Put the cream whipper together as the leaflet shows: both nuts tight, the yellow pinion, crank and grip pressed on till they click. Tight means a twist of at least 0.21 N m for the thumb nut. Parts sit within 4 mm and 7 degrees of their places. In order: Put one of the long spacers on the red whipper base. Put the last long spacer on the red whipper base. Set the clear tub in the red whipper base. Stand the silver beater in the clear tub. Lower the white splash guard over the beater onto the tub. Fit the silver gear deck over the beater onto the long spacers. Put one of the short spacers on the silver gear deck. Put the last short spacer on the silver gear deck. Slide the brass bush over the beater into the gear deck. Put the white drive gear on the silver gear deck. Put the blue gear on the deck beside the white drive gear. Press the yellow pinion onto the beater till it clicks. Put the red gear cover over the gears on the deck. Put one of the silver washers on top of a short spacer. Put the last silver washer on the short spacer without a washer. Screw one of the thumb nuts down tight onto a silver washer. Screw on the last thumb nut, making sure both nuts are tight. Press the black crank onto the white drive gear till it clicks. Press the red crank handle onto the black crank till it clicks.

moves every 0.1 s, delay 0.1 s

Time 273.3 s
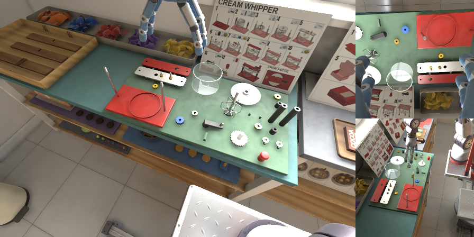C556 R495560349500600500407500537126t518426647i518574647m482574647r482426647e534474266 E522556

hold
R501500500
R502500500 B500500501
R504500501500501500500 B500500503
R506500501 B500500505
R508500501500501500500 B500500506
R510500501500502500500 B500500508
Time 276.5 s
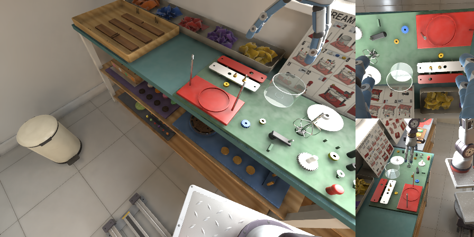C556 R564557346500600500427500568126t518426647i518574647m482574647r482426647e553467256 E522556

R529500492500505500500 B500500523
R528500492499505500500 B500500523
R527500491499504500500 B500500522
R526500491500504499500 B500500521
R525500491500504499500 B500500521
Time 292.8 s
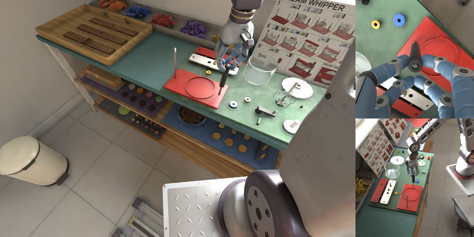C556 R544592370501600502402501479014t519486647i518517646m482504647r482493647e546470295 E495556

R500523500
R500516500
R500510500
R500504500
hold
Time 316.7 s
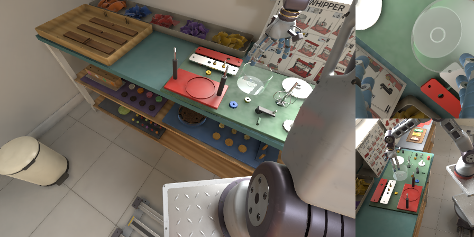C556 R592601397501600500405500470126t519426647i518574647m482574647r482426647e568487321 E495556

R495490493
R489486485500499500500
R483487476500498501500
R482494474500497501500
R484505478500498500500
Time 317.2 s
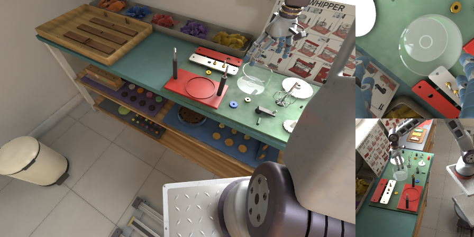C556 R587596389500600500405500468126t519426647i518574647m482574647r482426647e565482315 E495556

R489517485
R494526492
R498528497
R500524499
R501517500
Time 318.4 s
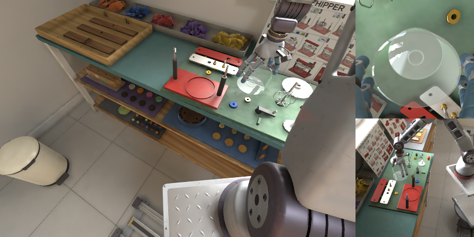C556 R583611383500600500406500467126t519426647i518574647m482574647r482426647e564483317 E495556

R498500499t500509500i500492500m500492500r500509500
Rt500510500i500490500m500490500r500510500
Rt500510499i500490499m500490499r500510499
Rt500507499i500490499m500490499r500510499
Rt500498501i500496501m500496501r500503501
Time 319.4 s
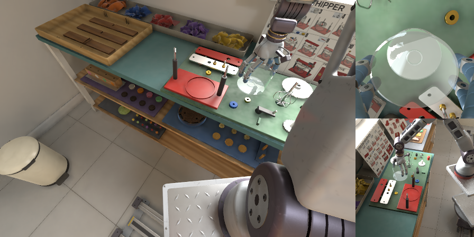C556 R582611382500600500406500467108t519437648i518561647m482561647r482438647e564483317 E495556

hold
Rt499516502
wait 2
R500496500
R500491500
R500490500
R500492500
R500495500
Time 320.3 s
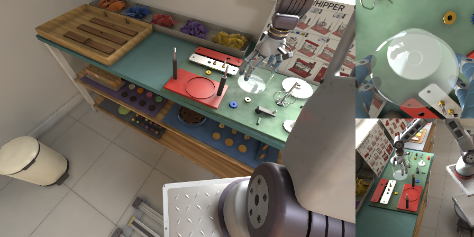C556 R582608382500600500406500467108t519437648i518561647m482561647r482438647e564482315 E495556

hold
hold
R500491500
R500481500
R499466500
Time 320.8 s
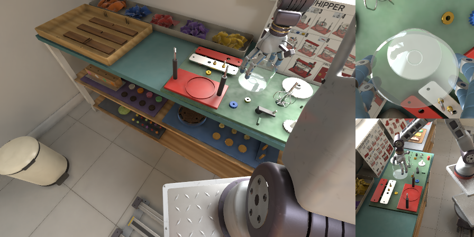C556 R582605382500600500406500467108t519437648i518561647m482561647r482438647e563481314 E495556

R499454500
R497447500500499500500
R494446500
R492445500
R491444499
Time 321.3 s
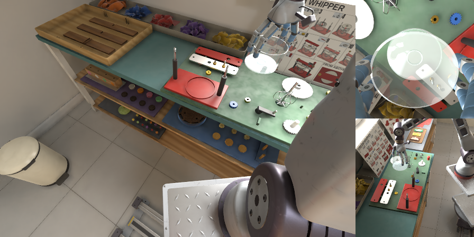C556 R580579382500600500406500466108t519437648i518561647m482561647r482438647e560474302 E495556

R488446498
R484448498
R478452498
R472455496
R463463495
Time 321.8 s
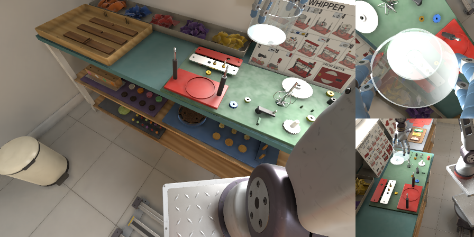C556 R571551381500600500406500466108t519437648i518561647m482561647r482438647e554468291 E495556

R456472495
R451486495
R449500494
R450515495500499501500
R455527495
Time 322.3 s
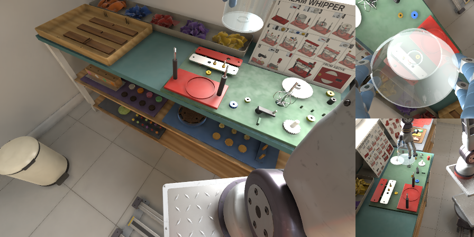C556 R546542378501600500406501466108t519437648i518561647m482561647r482438647e547466285 E495556

R463538496
R471545496
R479549497
R484551498
R489552499500499500500
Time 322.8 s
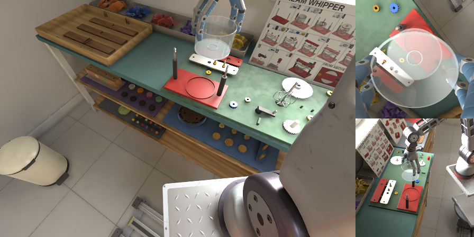C556 R529566376500600500406500465108t519437648i518561647m482561647r482438647e543467288 E495556

R492553499
R495553499
R497551499
R498543499
R499534500
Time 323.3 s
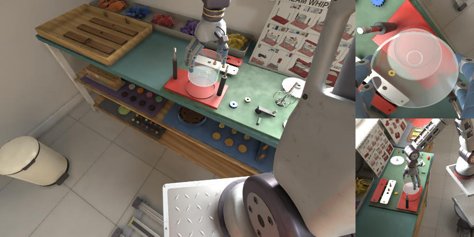C556 R526594375500600499406500465108t519437648i518561647m482561647r482438647e539473301 E495556

R499523500
R500515500t500515502i500473502m500473502r500529502
R500506500
hold
hold
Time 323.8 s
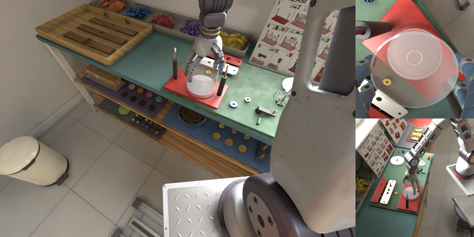C556 R525604375500600500406500465108t519437648i518561648m482561648r482438647e538476308 E495556

hold
R499503500
R499507500
R500508501
R500506501
R500505500
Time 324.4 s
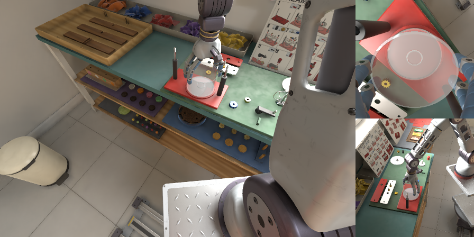C556 R525607376500600500406500465108t519437648i518561648m482561648r482438647e537477310 E495556

R500504500
R500502500
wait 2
R500501501
hold
R500501501
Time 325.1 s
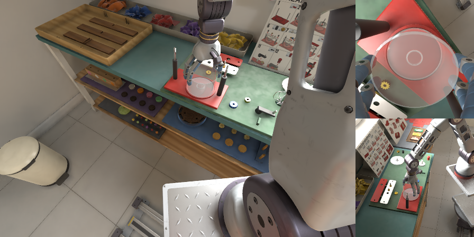C556 R525608376500600500406500465108t519437648i518561648m482561648r482438647e537478311 E495556

R499501501
hold
R499501500
Rt499514502i501473502m501473502r501530502
R500501499
hold
R501501500
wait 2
R501501501
R500501501
hold
R499501501
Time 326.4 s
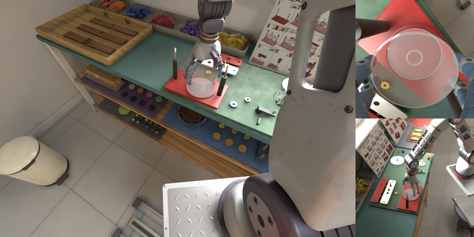C556 R525608376500600500406500465108t519437648i518561648m482561648r482438648e537478311 E495556

R499502500
R500502500
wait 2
Rt499507501i501486502m501486502r501515502
Rt500501500i500500501m500500501r500500501
Rt500499500i500501500m500501500r500499500
hold
R500499500t500499500i500501500m500501500r500499500
R500496500
R500490500t500495500i500505500m500505500r500496500
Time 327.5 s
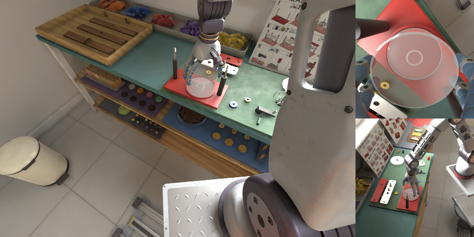C556 R525608376500600500406500465113t519435647i518564647m482564647r482435647e537478311 E495556

R500485500t500491500i500508500m500508500r500492500
R500485499i500508499m500508499
R500489500t499496499
hold
R500498500i500501500m500501500r500499500
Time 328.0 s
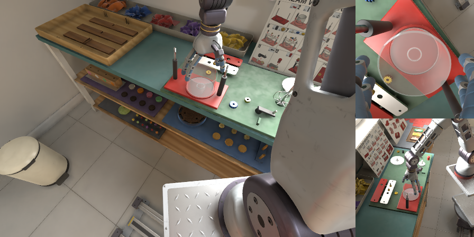C556 R525602376500600500406500465126t519426647i518573647m482573647r482427647e538476307 E495556

Ri500501500m500501500r500499499
hold
R500499500t500502500i500498500m500498500r500502500
R500493500t500506500i500495500m500495500r500505500
R501484500t500509500i500492500m500492500r500508500
R506470500t500510500i500490500m500490500r500510500
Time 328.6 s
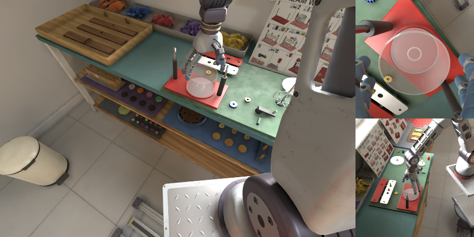C556 R525600376500600500406500465126t518429647i518571647m482571647r482429647e538475306 E495556

R513460499t500510500i500490500m500490500r500510500
R524459496500499500500t500507500i500489500m500489500r500510500
R534464493499498500500t500505500i500489500m500489500r500511500
R542473491499497500500t500505500i500489500m500489500r500511500
R546481491500497500500t500506500i500489500m500489500r500511500
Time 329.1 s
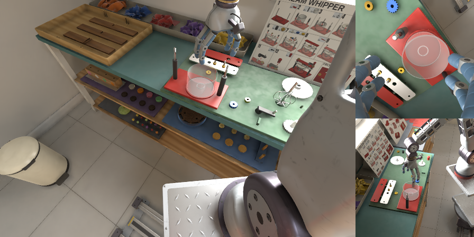C556 R535581374500600500407500463096t518443647i518555647m482555647r482444647e543469294 E495556

R549490491500497500500t500507500i500489500m500489500r500511500
R551496491500497499500t500508500i500489500m500489500r500511500
R552502490500498499500t500508500i500489500m500489500r500511500
R551505490500498499500t500509500i500489500m500489500r500511500
R551508491500497499500t500509500i500488500m500488500r500512500
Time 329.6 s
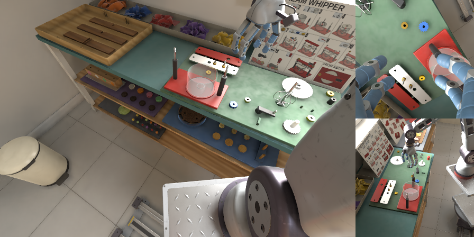C556 R562576369499600500409500458069t518454647i518539647m482539647r482461647e551467288 E495556

R550508490500497499500t500509500i500488500m500488500r500512500
R550508490500497500500t500509500i500488500m500488500r500512500
R550509491500497500500t500510500i500494500m500494500r500506500
R549513491500497499500t500511500i500494500m500494500r500506500
R545516491t500511500
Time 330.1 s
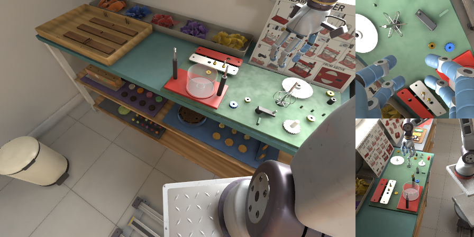C556 R590581364499600500412499453038t518468647i518522647m482522647r482477647e561468289 E495556

R532520494499498499500t500501499i500497499m500497499r500503499
R518522496t500505498i500491497m500491497r500510497
R508519498t500502500i500500499m500500499r500501500
R503513499t500503501i500502501m500502501
R500507500t500503501r500496501
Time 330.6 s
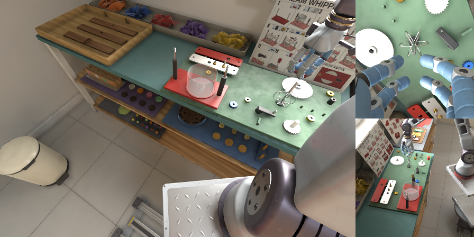C556 R605591361500600499413499451021t518478646i518515645m482515645r482485646e569472295 E495556

Rt500504498i500494498m500494498r500506497
Rt500502500i500501500m500501500r500499500
hold
R500501500i500504501m500504501
R499506500
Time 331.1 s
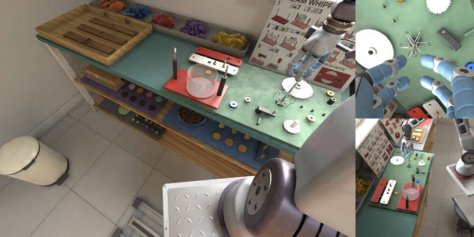C556 R605593361500600499413500451020t518481646i518517646m482517646r482483646e569472296 E495556

R499513500
R499519500
R500523500501500500500
R500524500
R500522500
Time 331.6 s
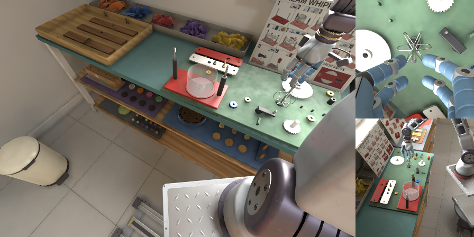C556 R605600361500600500413500451022t518481647i518519646m482519646r482481647e571474299 E495556

R500516500
R500510500
hold
R500501500
hold
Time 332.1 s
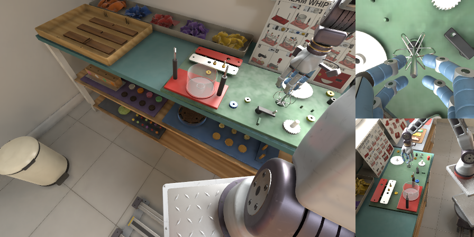C556 R605608361500600500413500451022t518481647i518519646m482519646r482481647e573477304 E495556

hold
Rt500504500i500497500m500497500r500503500
Rt500505500i500495500m500495500r500505500
Rt500505500r500505500
Rt500505500i500495500m500495500r500505500
Rt500505500i500495500m500495500r500505500
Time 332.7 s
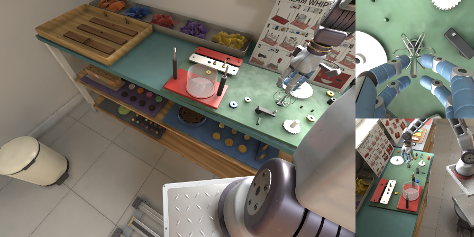C556 R605608361500600500413500451013t518486647i518515646m482515646r482486647e573477304 E495556

Rt500505500i500495500m500495500r500505500
Rt500505500i500495500m500495500r500505500
Rt500500499i500499500m500495500r500505500
Rt500500499i500500499m500495500r500505500
Rt500503499i500497499m500499499r500502499
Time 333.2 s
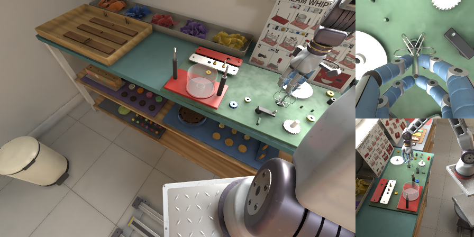C556 R605608361500600500413500451006t518490647i518512647m482508647r482493647e573477303 E495556

Rt500508498i500492497m500495497r500506497
Rt500510496i500487495m500490494r500510494
Rt500511495i500484493m500488494r500512494
hold
hold
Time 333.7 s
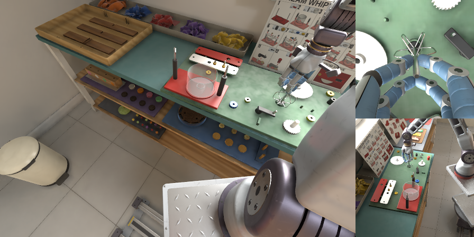C556 R605608361500600500413500451003t518492647i518511647m482506645r482495645e573477304 E495556

R500495500
R500490500
R500489500
R500491500
hold
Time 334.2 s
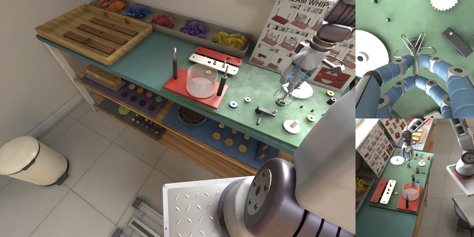C556 R605604361500600500413500451003t518492647i518511647m482506645r482495645e572476302 E495556

R500498500
hold
hold
R500492501
R498481501
R494466501
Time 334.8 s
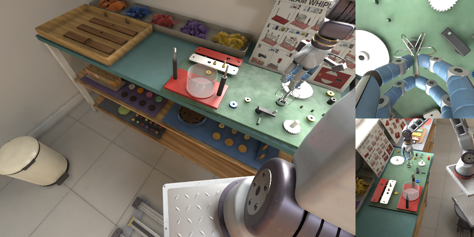C556 R605602361500600500413500451003t518492647i518511647m482506645r482495645e571475300 E495556

R490456502
R483451504
R475453506
R467457508
R461462510
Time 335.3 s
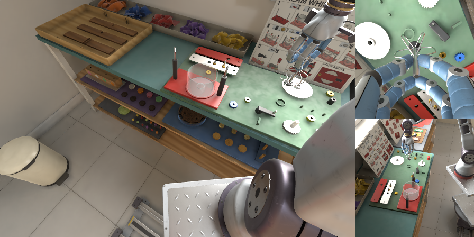C556 R597580363500600501413501451003t518492647i518511647m482506645r482495645e563469289 E495556

R456468511
R454472511
R451477511
R450480511
R449484511499499501500
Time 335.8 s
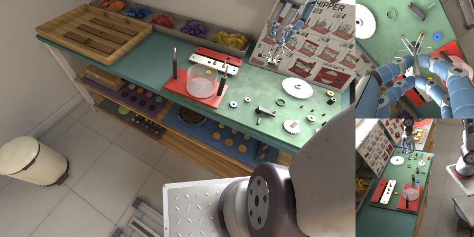C556 R573562368501600500413501451003t518492647i518511647m482506645r482495645e553466282 E495556

R448486512
R447491513
R447497513
R448506513
R451516512
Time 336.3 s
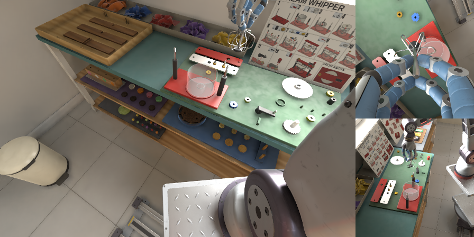C556 R544556375500600500413500450003t518492647i518511647m482506645r482495645e546466285 E495556

R459529511
R468540508
R479547505501499500500
R489548502
R496545501
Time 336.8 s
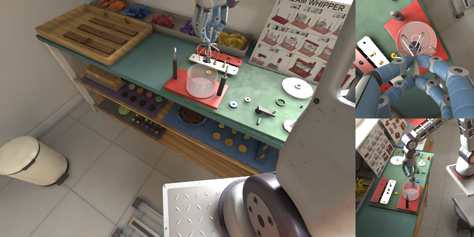C556 R524573380501600500414500450003t518492647i518511647m482506645r482495645e540470296 E495556

R500540500
R501537500
R500533500
R500525500
R500515499
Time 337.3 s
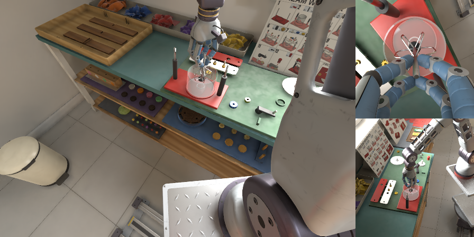C556 R523595380500600500414500449003t518492647i518511647m482506645r482495645e537475306 E495556

R500507499t500508497i500486494m500491496r500509496
Rt500505498i500491496m500495498r500505498
Rt500504499i500492497m500496499r500503499
Rt500505498
R501500500r500504498
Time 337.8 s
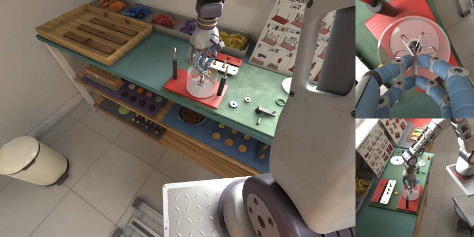C556 R523600380500600500414500449004t518491647i518511647m482507646r482494646e537477308 E495556

R501502501
R501504501
R501505501
R501504500
hold
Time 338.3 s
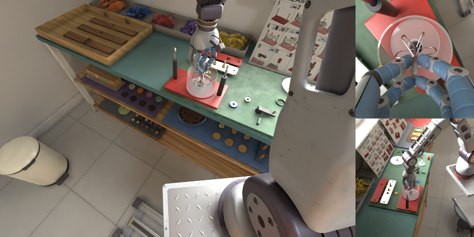C556 R523601380500600500414500449004t518491647i518511647m482507646r482494646e537477309 E495556

hold
hold
R500501500
R501502501
R501502501
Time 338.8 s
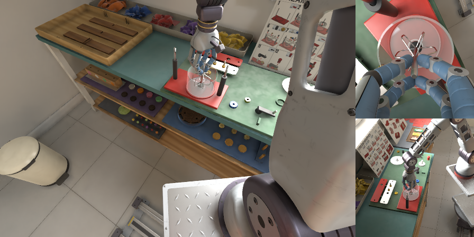C556 R523602380500600500414500449004t518491647i518511647m482507646r482494646e537477310 E495556

R501502500
hold
R500501500
hold
hold
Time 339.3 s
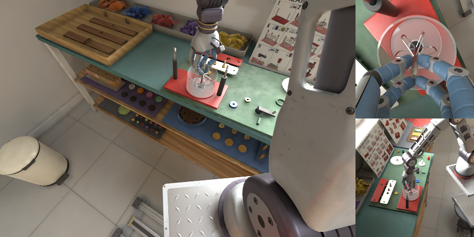C556 R524603380500600500414500449004t518491647i518511647m482507646r482494646e537478310 E495556

R500502500
R500504500
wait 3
Rt500504498i500494498m500497498r500503498
Rt500501500i500498500m500499500r500501500
R500498500t500499500i500501500m500501500r500499500
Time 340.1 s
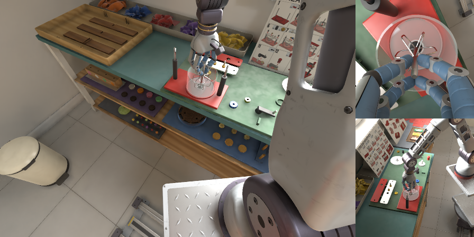C556 R524604380500600500414500449004t518491647i518511647m482507646r482494646e537478311 E495556

R500494500
R500489500t500499500m500501500r500499500
R500484500i500501500m500501500r500499500
R500485500t500497500i500503500m500503500r500497500
R500489500t500493500i500506500m500507500r500493500
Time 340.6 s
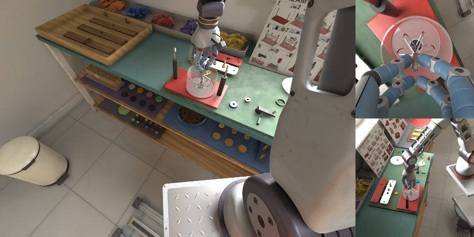C556 R524598380500600500414501449007t518489647i518513647m482508646r482492646e537477308 E495556

R500495499t500492499i500508499m500510500r500490500
hold
R500500500i500503500
Ri500500501r500497501
R500498500t500498500i500501500m500503500r500497500
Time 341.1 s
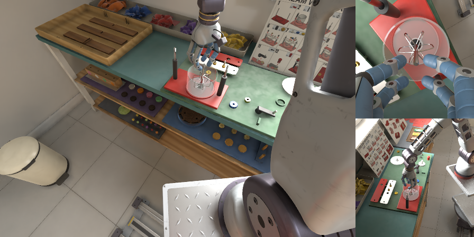C556 R524596380500600500414500449023t518481647i518521646m482518646r482482646e538476307 E495556

R500492500t500495500i500504500m500506500r500494500
R502485500t500492500i500508500m500509501r500491500
R512475501t500493500
R523469501
R536474500m500502500
